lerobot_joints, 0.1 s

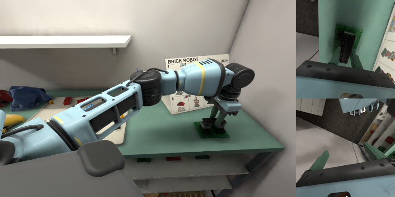R joints 33 119 48 123 -36 108 -126, 270 -310 326, 0 0 -100, 0 100 0, 110. L joints 124 15 -86 55 89 -95 1, 657 139 67, -1 1 -100, 63 78 0, 31. Torso joints 345. Base. Head 48 34. Camera 194 66 424, 55 62 -56, 75 -66 0
{"right_j1.pos": 33.2, "right_j2.pos": 119.2, "right_j3.pos": 47.9, "right_j4.pos": 122.5, "right_j5.pos": -36.2, "right_j6.pos": 107.5, "right_j7.pos": -125.7, "right_grip.pos": 100, "left_j1.pos": 123.5, "left_j2.pos": 15.2, "left_j3.pos": -86.3, "left_j4.pos": 54.9, "left_j5.pos": 89.0, "left_j6.pos": -95.2, "left_j7.pos": 0.8, "left_grip.pos": 28, "t1.pos": 344.5, "forward.pos": 0.0, "left.pos": 0.0, "turn_left.pos": 0.0, "pan.pos": 48.4, "tilt.pos": 34.0}

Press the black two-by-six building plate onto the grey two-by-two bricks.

{"right_j1.pos": 33.2, "right_j2.pos": 119.2, "right_j3.pos": 47.9, "right_j4.pos": 122.5, "right_j5.pos": -36.2, "right_j6.pos": 107.5, "right_j7.pos": -125.7, "right_grip.pos": 100, "left_j1.pos": 123.3, "left_j2.pos": 15.4, "left_j3.pos": -86.3, "left_j4.pos": 55.3, "left_j5.pos": 88.9, "left_j6.pos": -95.0, "left_j7.pos": 0.9, "left_grip.pos": 0, "t1.pos": 344.5, "forward.pos": 0.1, "left.pos": -0.1, "turn_left.pos": 0.0, "pan.pos": 48.4, "tilt.pos": 34.0}
